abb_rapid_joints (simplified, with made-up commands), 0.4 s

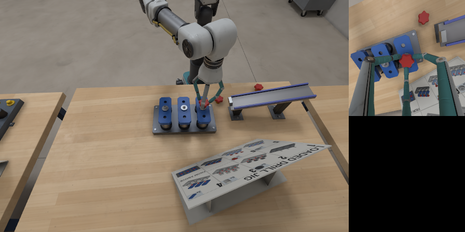R joints 83 34 -78 50 -100 92 167, 695 -276 140, 0 0 -100, 89 46 0, 40, tips 0 -26 199, 22 13 199, -24 12 199. Torso joints 429. Base. Camera 1067 -494 679, -53 12 -84, 26 96 -3
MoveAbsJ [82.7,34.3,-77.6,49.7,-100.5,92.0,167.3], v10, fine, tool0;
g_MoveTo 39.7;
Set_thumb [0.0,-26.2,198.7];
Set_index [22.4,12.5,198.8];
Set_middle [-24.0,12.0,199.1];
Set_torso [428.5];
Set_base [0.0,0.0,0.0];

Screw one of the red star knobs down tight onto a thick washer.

MoveAbsJ [83.2,34.4,-78.5,49.9,-99.7,91.8,130.9], v10, fine, tool0;
g_MoveTo 50.2;
Set_thumb [0.0,-32.7,198.8];
Set_index [28.0,16.2,198.7];
Set_middle [-29.1,15.7,199.1];
Set_base [0.0,0.1,0.0];
